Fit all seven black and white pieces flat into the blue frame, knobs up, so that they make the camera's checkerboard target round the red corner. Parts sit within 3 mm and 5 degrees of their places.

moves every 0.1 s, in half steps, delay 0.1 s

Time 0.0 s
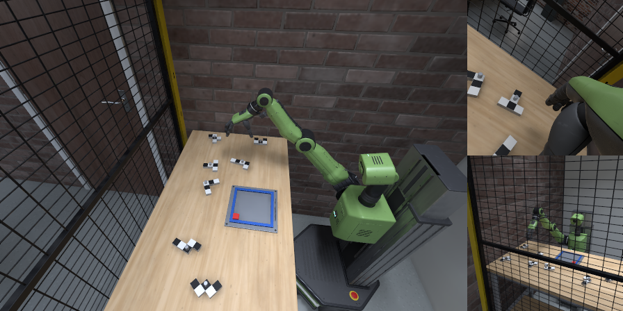C542 R504656460500600500401500512096t515488623i521606624m504606625r487607622e581656448

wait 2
Ri501500500r500489501
Ri502500500m501500500r500458494
Rm502500500r502437467
Rm502500500r503452448
Ri501500500r502481459
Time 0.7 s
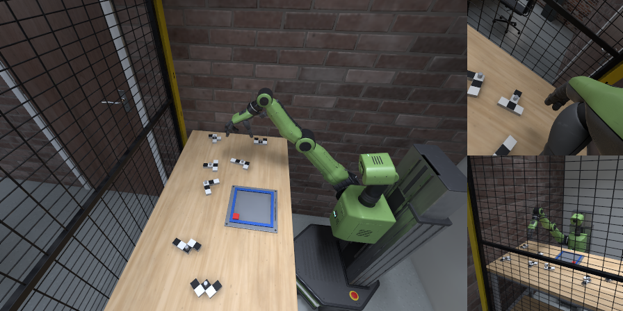C542 R504656460500600500401500512096t515488623i523606624m506606625r490540579e581656448

Rr501497481
Rr500499493
Rr500500495
R500498500
R500492500e500494500
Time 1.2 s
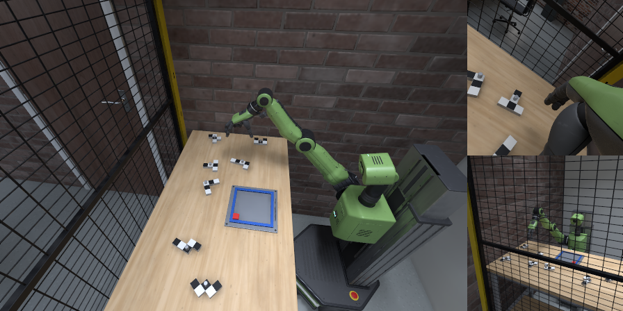C542 R504656460500600500401500512096t515488623i524605624m506606625r490540566e581656448

R500486500e498486500
R500480500e500478500
R500472500e500472500
R500464500e500466500
R500460500e500460500
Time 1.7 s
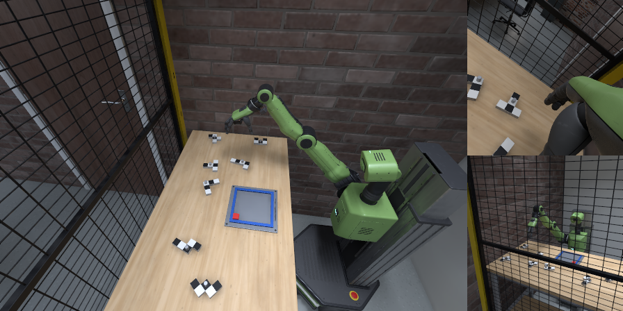C542 R504650460500600500401500512096t515488623i524605624m506606625r490540566e581650448

R500454500e504454499
R500448500e506448499
R500444498e506448499
R498448498e502452500
R496452501e500456500
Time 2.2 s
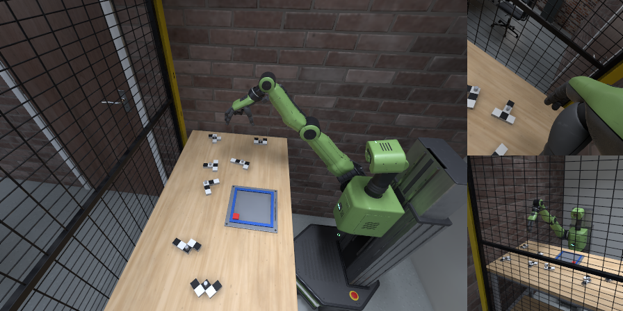C542 R504636459499600500401499512096t515488623i524605624m506606625r490540566e582637448

R496452501e500454500
R498454500e500456500
R498450500e502454500
R498452500e502454500
R498452500e502454500
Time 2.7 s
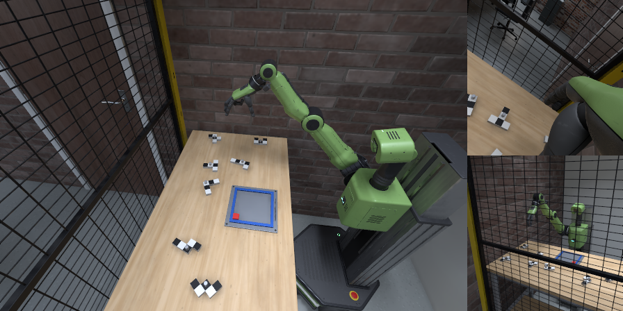C542 R504624459499600500401499512096t515488623i524605624m506606625r490540566e582624448

R498452500e500456500
R498450500e500456500
R498450500e502454500
R498454500e500456500
R498454500e500456500
